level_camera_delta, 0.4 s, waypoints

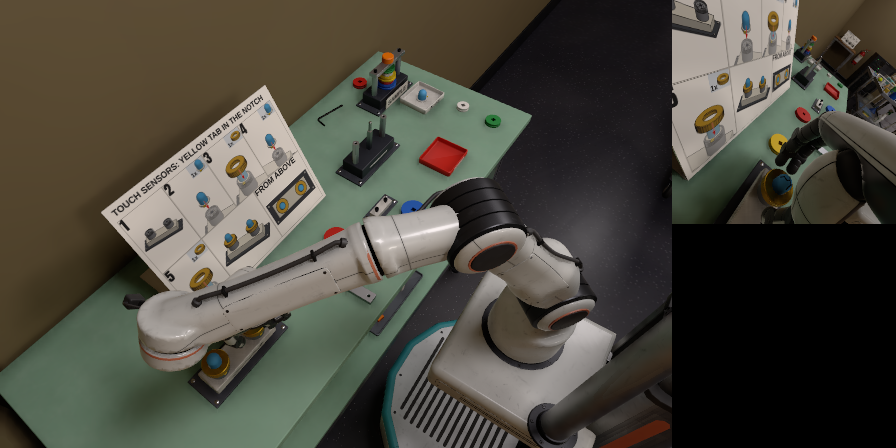R -176 830 381, 0 100 1, 49 0 87, 60, tips 21 26 177, 33 107 178, 8 107 178, -14 57 94, -31 55 84. Camera 1749, -2 81 59, 100 2 0

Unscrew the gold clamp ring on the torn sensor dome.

R500500500500500500490t500506500i500494500m501494500r500500500l501500500
